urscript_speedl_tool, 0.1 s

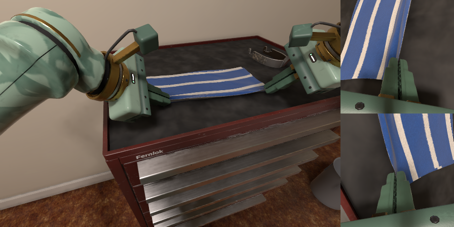R 246 207 319, -25 86 44, -17 -49 86, 2. L -15 204 268, 58 65 49, 16 49 -85, 2. Camera 228, 0 68 74, 100 0 0

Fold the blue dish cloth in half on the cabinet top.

speedl(in_tool([0.008, -0.007, -0.021, 0.36, -0.01, 0.05]), a=5) # right
rq_move(209) # right
speedl(in_tool([0.013, 0.008, -0.011, -0.26, 0.02, -0.25]), a=5) # left
rq_move(209) # left
